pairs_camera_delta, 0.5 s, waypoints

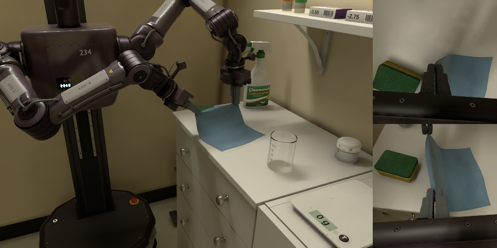R 34 -45 1014, 68 46 57, 52 25 -82, 2. L 179 -84 1104, 9 88 46, 55 34 -76, 2. Camera 1276, 0 -90 -43

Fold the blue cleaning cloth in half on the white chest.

R: position x=+25 y=+17 z=-37 rotation rx=+1.3 ry=-1.2 rz=+0.6 grip=+1 | L: position x=+26 y=+15 z=-35 rotation rx=+0.0 ry=-0.5 rz=-0.1 grip=-1
